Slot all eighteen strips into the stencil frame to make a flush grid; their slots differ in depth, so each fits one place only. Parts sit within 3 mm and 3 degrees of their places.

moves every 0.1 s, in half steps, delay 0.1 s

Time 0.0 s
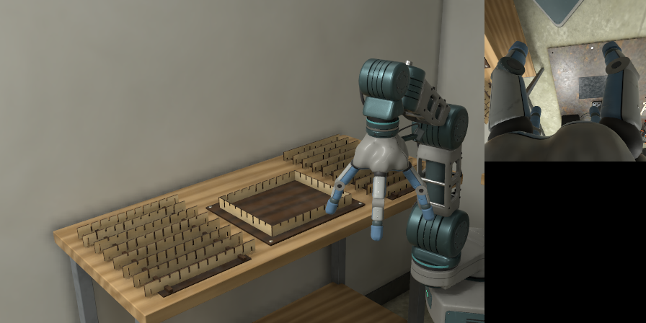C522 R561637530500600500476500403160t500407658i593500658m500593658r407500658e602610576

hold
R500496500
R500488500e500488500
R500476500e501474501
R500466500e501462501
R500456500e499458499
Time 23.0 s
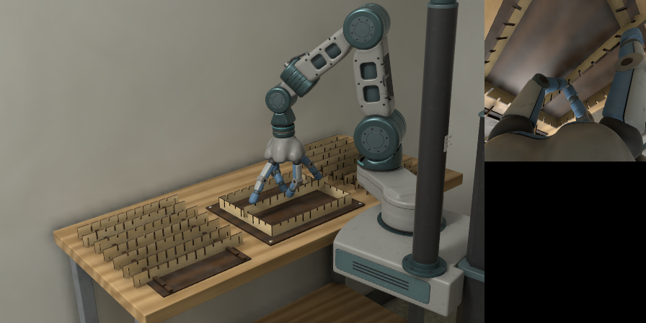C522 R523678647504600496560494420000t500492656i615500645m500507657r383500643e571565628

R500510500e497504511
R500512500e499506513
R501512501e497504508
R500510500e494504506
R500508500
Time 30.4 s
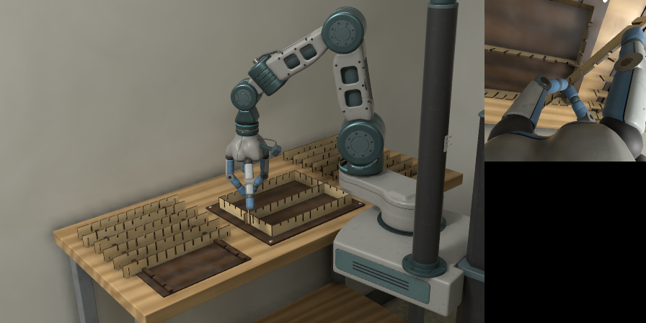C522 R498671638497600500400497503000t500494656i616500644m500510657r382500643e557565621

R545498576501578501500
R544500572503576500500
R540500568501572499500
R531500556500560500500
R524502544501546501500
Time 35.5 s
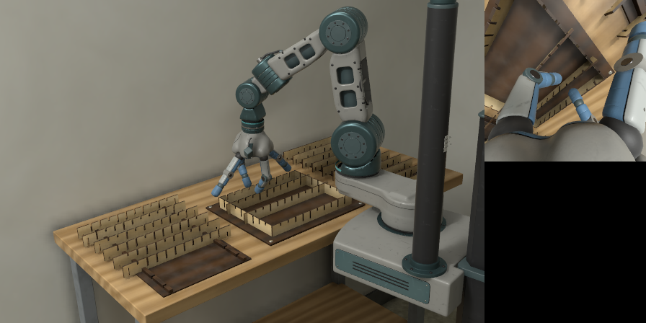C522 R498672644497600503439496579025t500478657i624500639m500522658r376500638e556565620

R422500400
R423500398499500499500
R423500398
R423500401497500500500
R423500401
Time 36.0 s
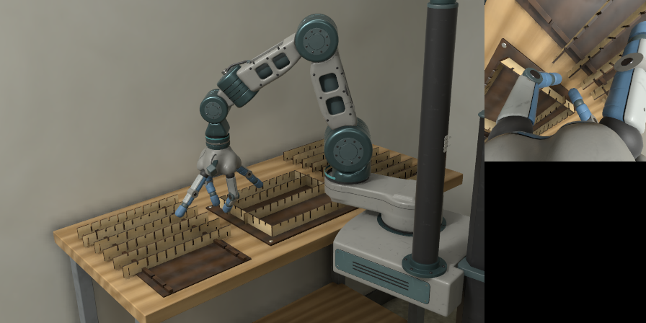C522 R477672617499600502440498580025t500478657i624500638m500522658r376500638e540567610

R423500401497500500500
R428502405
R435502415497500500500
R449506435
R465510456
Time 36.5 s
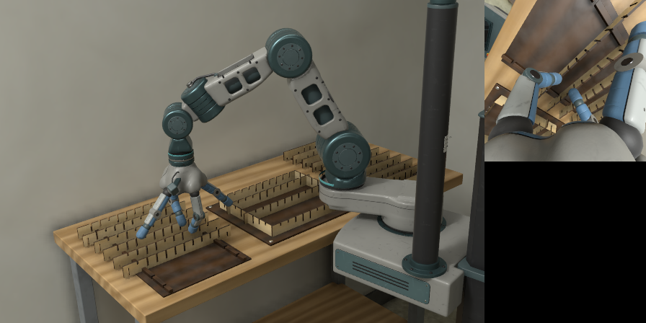C522 R458672592501600500440500580025t500478657i624500638m500522658r376500638e522572598

R482514476
R493514490
R499510499
R500506500
R500504500
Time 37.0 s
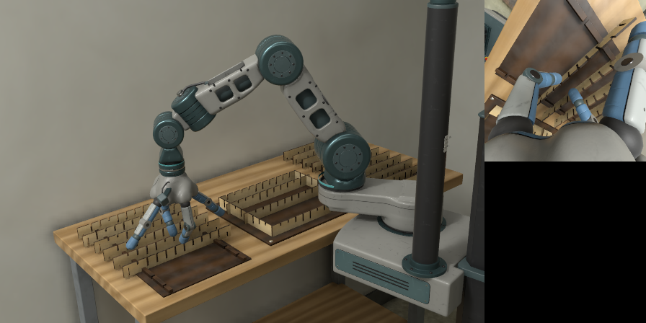C522 R454676587500600500440500580025t500478657i624500638m500522658r376500638e517575594

hold
hold
hold
R499510501t500504500m500495500
R499520501
R501526501t500504500m500495500
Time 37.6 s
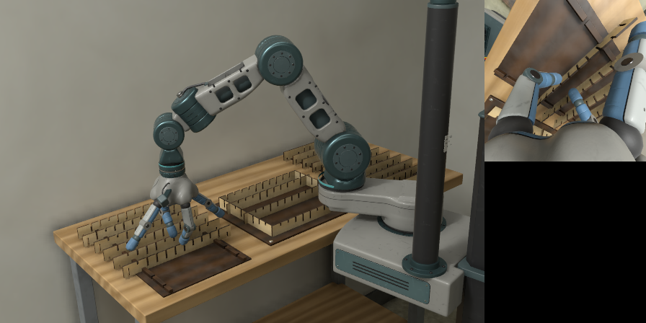C522 R454677587500600500440500580023t500479657i624500638m500521658r376500638e516575594

R501526501t500504500m500495500
R500520500t500504500m500495500
R500514500t500505500m500494500
Rt500505500m500494500
Rt500505500m500494500
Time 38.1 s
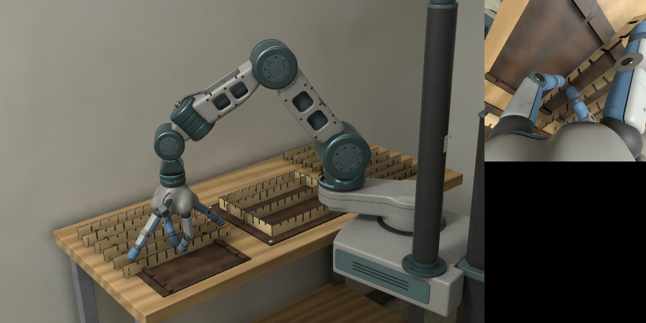C522 R454683588500600500440500580008t500486657i624500638m500513658r376500638e514577594

Rt500505500m500494500
R500498500t500501500m500498499
R500488500t500511493i498500501m500481488r502500502
R500474500t500522484i496500504m500465472r504500504
R501460501t500529477i493500506m500458460r507500506
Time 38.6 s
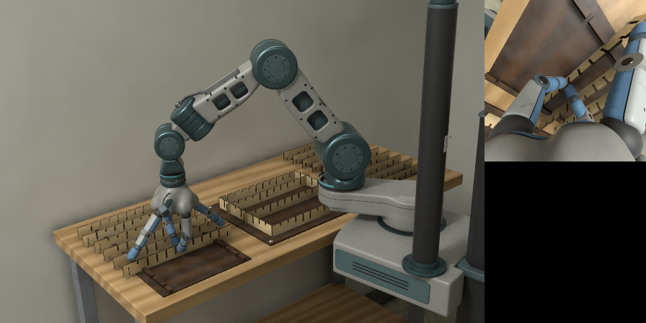C522 R454682588500600500440500580000t500490657i623500639m500509658r376500638e514577594

R501452501t500528479i493500505m500459462r507500505
R503456503500494500500i493500505m500459462r507500505
R511468506501486499500i493500505r507500505
R528484517501468499500i493500505r507500505
R543494528500450500500
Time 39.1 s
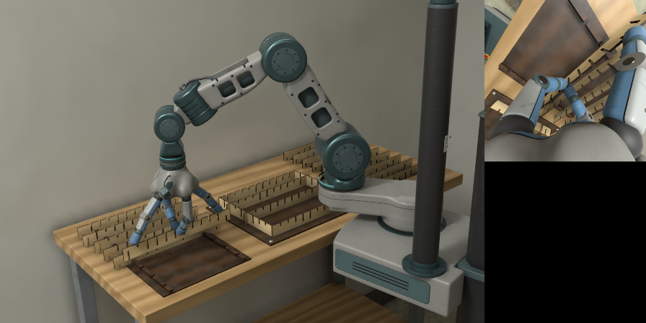C522 R455671588500600500436500577000t500492656i618500643m500507657r382500643e519573594

R555498538500434500500i493500505r507500505
R565500542500424500500
R569500544500420500500i493500505r507500505
R568500545500420500500e561486544
R568500545500420500500
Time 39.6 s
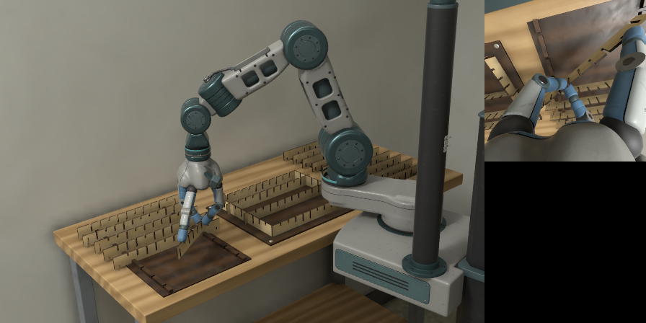C522 R470671598499600500403499526000t500492656i617500644m500507657r385500645e533568603

R569500546500420500500r507500505
R569498544500420500500
R569498544500420500500
R568500545500420500500
R568500545500420500500t500527480i493500505m500458461r507500505
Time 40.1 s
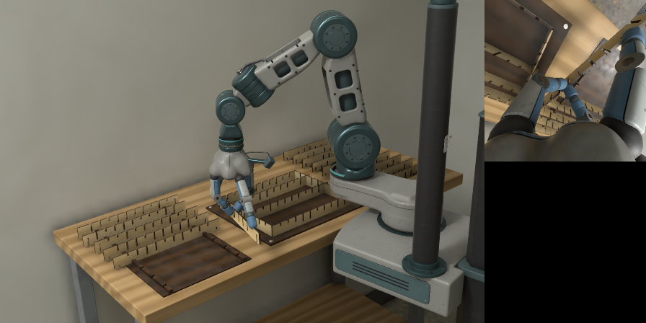C522 R489670610498600499412497453000t500492656i616500644m500507657r386500646e551565613

R568500545500420500500
R568500545499420499500
R568500545499420499500
R567500544500420500500
R567500544500420500500e558498527
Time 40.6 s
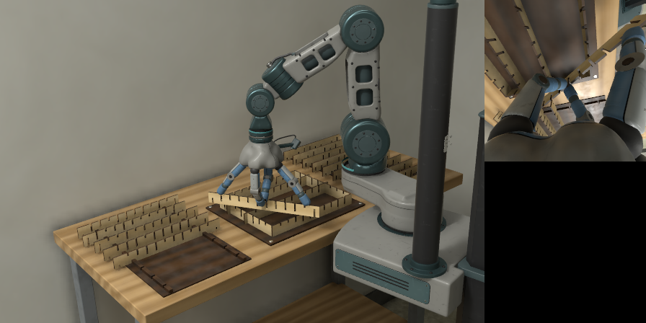C522 R507671622499600497468496405000t500492656i617500644m500507657r385500645e568564620

R567500544499422499500e555500530
R567500544499424499500e552500521
R561498541499428499500e551500514
R551500534501440499500e540500508
R540502525501454499500
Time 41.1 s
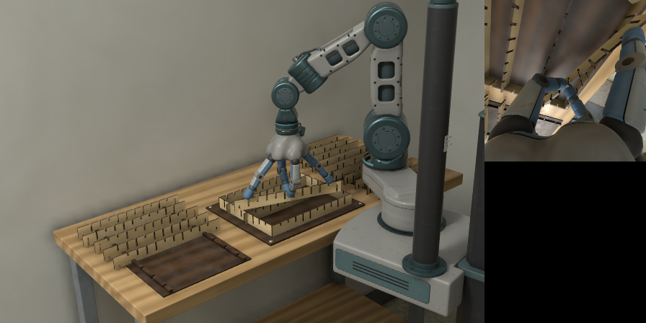C522 R525671633502600495539495408000t500492656i617500644m500507657r385500645e583564626

R523504514500472500500
R510506507500486500500
R504508504
R501510501
R500508500
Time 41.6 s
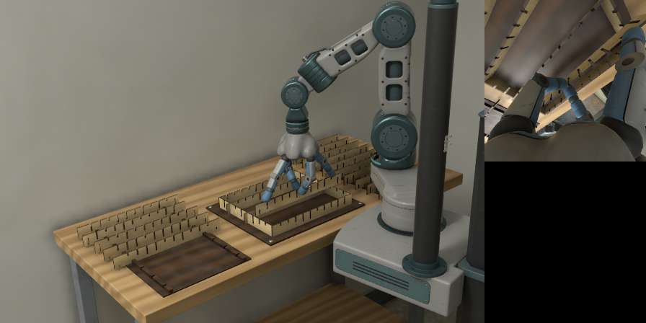C522 R531672637503600496560496420000t500492656i617500644m500507657r385500645e586564626

R500506500
hold
hold
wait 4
R500502500
R500506500
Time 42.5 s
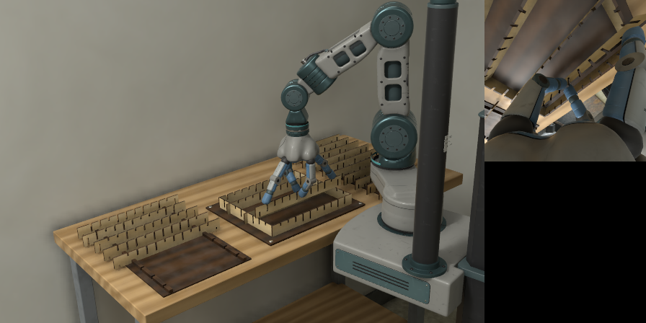C522 R531673637503600497560496420000t500492656i617500644m500507657r385500645e585564627

R500508500
R501508501
R501510501e497504508
R500512500
R501512499
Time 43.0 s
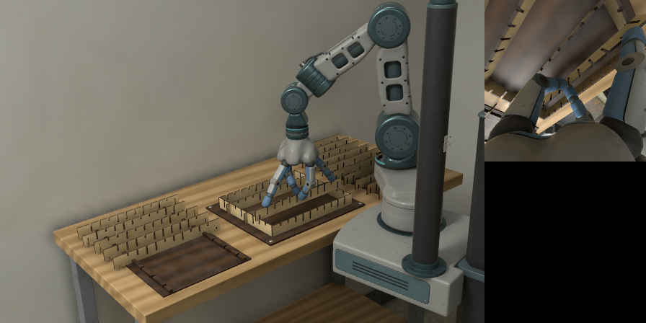C522 R531676637503600497560495420000t500492656i617500644m500507657r385500645e584565627

R500510500
R500510500
R500510500
R500512500
R500512500
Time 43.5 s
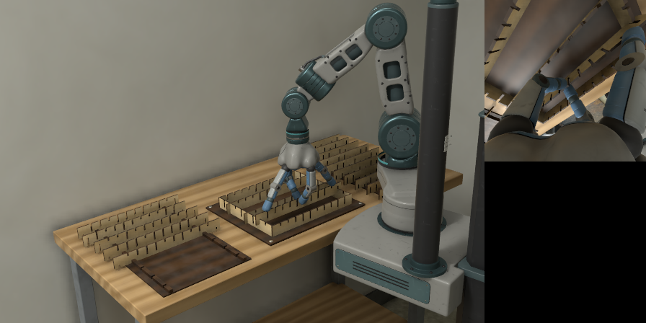C522 R531679637503600497560496420000t500492656i617500644m500507657r385500645e582565628

R500512500
R500510500t500526481i493500505m500458460r507500505
R500510500
R500510500
hold
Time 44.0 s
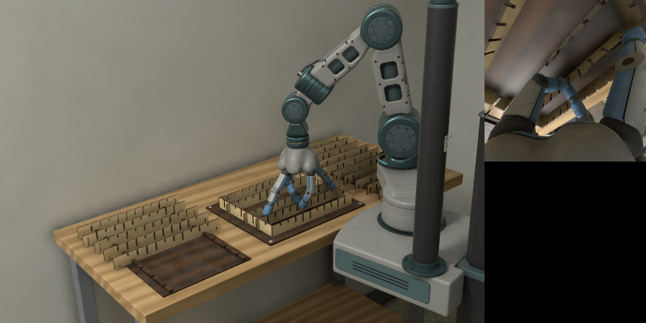C522 R531682637503600496560496420000t500492656i617500644m500507657r385500645e580566629

R500502500
hold
hold
R500500500499500499500t500520487i495500504m500465472r505500503
Rt500507496i498500501m500487492r502500501
R500498500t500499500i499500500m500501500r499500500
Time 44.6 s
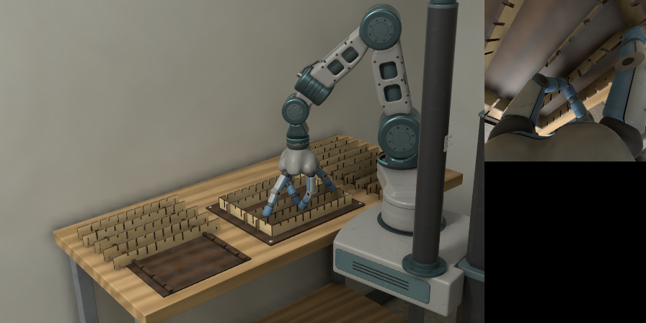C522 R531682637503600496560495420000t500491656i617500644m500508657r385500645e579566629

Rt500497500m500503500r501500501
Rt500496499m500505499r500500501
Rt500487500i503500498m500514499r497500498
Rt500489501m500512500r493500494
Rt500494501i504500498m500508500r492500493
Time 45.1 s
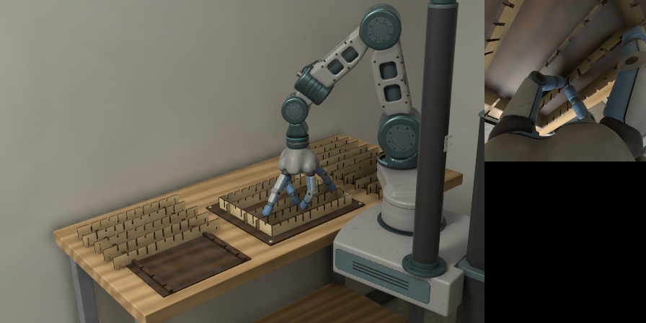C522 R531682637503600496560495420011t500484656i617500643m500514657r384500645e579566629

Ri504500497
R500498500i504500497
R500494500r499500499
R500486500
R500478500i501500499
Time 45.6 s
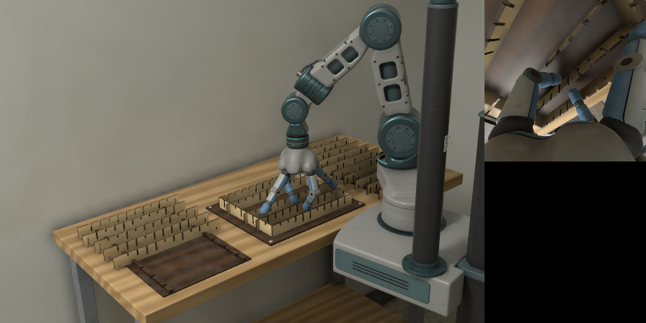C522 R531682637503600496560495420025t500478657i623500639m500522657r376500638e580566629

R496468499
R487462493
R462466482
R433476468501500501500
R401488455
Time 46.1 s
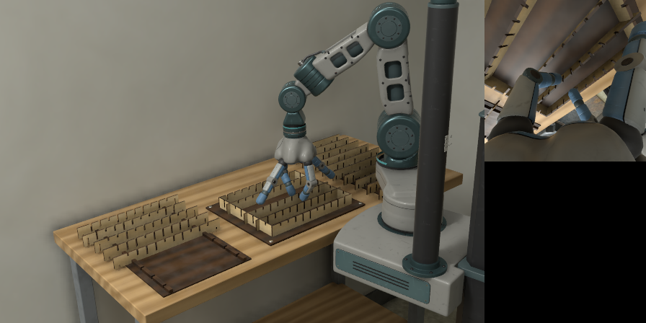C522 R528673635503600496560495420025t500478657i624500638m500522657r376500638e583565628

R381496444
R370500438501500501500
R368502437
R370500435503500503500
R368500437
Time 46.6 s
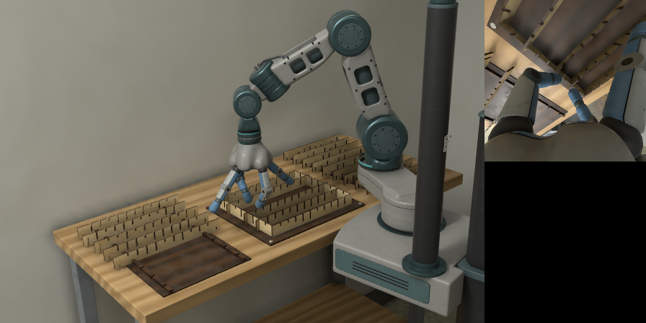C522 R497672621502600497560496420025t500478657i624500638m500522657r376500638e556568624

R367500435503498503500e394540462
R370502438
R378502441501500504500
R387502447
R411506459501500504500
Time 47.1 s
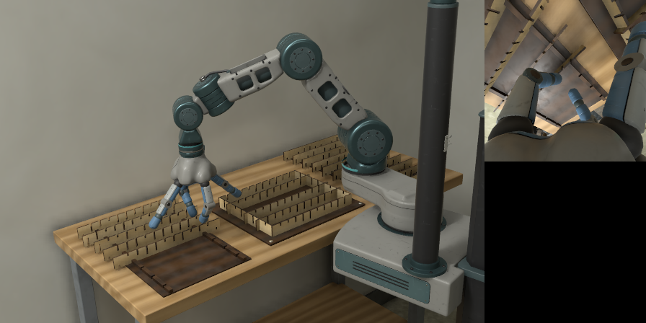C522 R462672604502600499560498420025t500478657i624500638m500522657r376500638e527579613

R439510473
R467514487
R487514496
R497512500
R500508500
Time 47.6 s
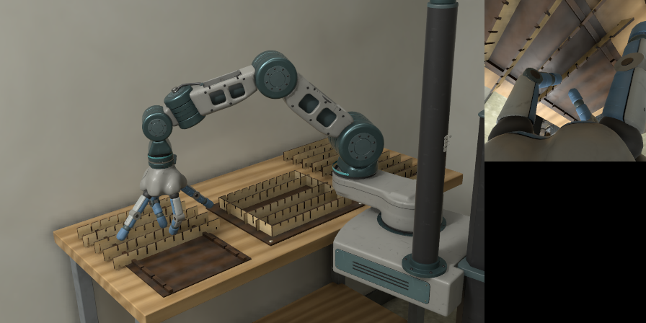C522 R447675597501600500560499420025t500478657i624500638m500522657r376500638e514586607

hold
hold
hold
R500510500t500504500m500496500
R500520500
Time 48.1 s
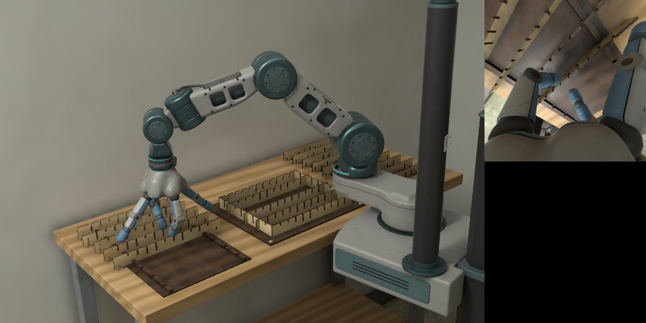C522 R447676597500600500560500420025t500478657i624500638m500522657r376500638e514587607

R500526500t500504500m500496500
R500526500t500504500m500496500
R500520500t500504500m500496500
R500512500t500504500m500496500
Rt500504500m500496500
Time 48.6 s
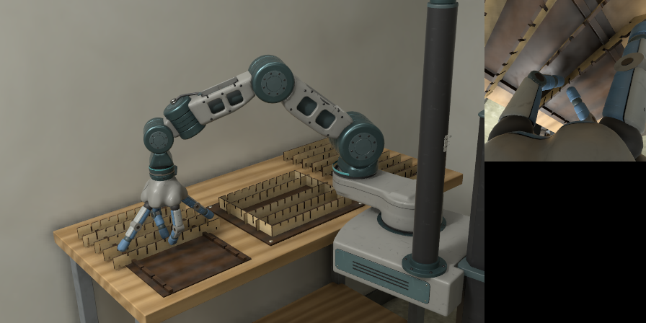C522 R447682597500600500560500420011t500485657i624500638m500516657r376500638e513589607

R500502500t500504500m500496500
Rt500504500m500496500
R500498500t500505500m500496500
R500488500t500505500m500496500
R500474500t500505497m500492496r501500501
